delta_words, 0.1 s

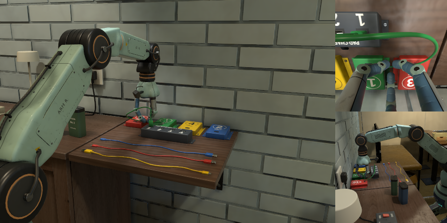R -74 320 1072, 0 100 0, -63 0 78, 16, tips 0 -12 147, 10 6 147, -21 12 146. Base. Camera 1159, 0 26 97, 100 -1 0

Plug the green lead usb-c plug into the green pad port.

R down 7 close 1t500500500i500501500m500500500
